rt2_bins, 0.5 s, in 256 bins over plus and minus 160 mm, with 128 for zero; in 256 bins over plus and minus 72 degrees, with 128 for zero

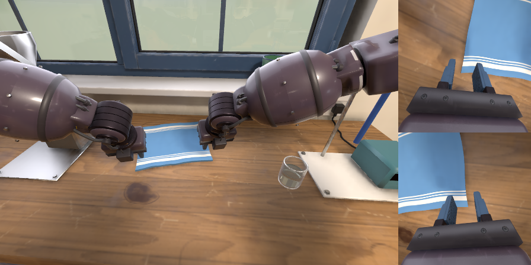R 707 1 942, 48 14 -87, 27 -96 0, 38. L 641 227 944, 48 13 -87, 26 -97 0, 38. Head 4 34. Camera 260 7 1282, 82 6 -56, 7 -100 0

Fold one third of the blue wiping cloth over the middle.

0 121 127 102 128 128 125 153 127 128 100 128 128 125 153 128 128
